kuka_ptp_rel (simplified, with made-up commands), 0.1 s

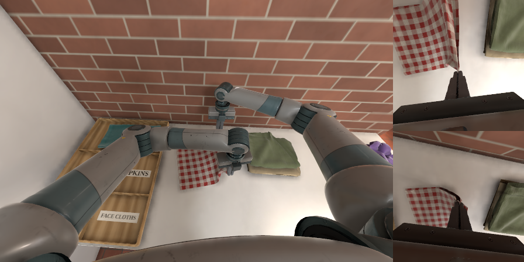R joints 66 32 -78 87 75 -91 61, 620 -194 938, -11 0 -99, -14 -99 2, 2. L joints 61 -6 -90 101 60 -93 107, 382 -198 940, 0 -9 -100, 2 -100 9, 2. Torso joints 857. Base. Head -7 51. Camera 133 -12 1577, 63 -7 -78, -11 -99 0

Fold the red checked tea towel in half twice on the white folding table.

R: PTP_REL {A1 0.23, A2 -1.10, A3 0.39, A4 -0.64, A5 0.14, A6 -0.59, A7 3.24}
R: GRIP(0.0)
L: PTP_REL {A1 0.32, A2 0.91, A3 0.41, A4 1.21, A5 0.43, A6 -0.42, A7 0.13}
L: GRIP(0.0)
